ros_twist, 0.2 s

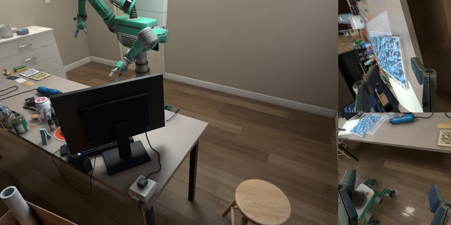R 269 -495 1023, 58 52 -63, 34 -85 -40, 116. L 452 158 842, 81 -7 -58, -58 3 -82, 60. Base. Camera 1350 1443 1542, -64 -53 -56, -63 78 -2

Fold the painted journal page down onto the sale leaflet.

finished: true
